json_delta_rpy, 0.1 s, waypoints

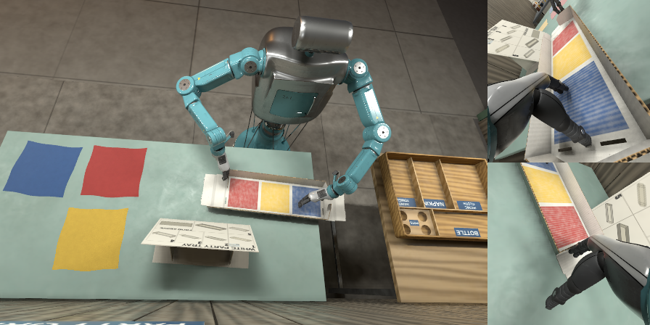R 420 -335 864, -24 -10 -96, 88 39 -26, 96, tips 16 -12 123, 21 105 124, 4 107 125. L 567 126 818, 6 6 -100, -23 97 5, 96, tips 15 12 123, 21 -106 124, 3 -112 124. Base. Camera 960 -375 2076, -42 11 -90, 0 99 13

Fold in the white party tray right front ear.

{"right": {"position": {"x": 5.3, "y": 3.5, "z": 0.6}, "rotation": {"roll": -0.3, "pitch": 0.2, "yaw": 2.1}, "thumb": {"thumb_x": 0.6, "thumb_y": 0.8, "thumb_z": 0.0}, "index": {"index_x": 0.3, "index_y": 0.0, "index_z": -0.1}, "middle": {"middle_x": -0.1, "middle_y": -0.2, "middle_z": -0.1}}, "left": {"position": {"x": -3.1, "y": 2.1, "z": -13.0}, "rotation": {"roll": 2.9, "pitch": 1.7, "yaw": -0.3}, "thumb": {"thumb_x": 0.0, "thumb_y": 0.2, "thumb_z": 0.1}, "index": {"index_x": 0.0, "index_y": -0.5, "index_z": -0.3}, "middle": {"middle_x": 2.9, "middle_y": 6.1, "middle_z": 2.0}}, "base": {"forward": -0.2, "left": -0.1, "turn_left": 0.0}}
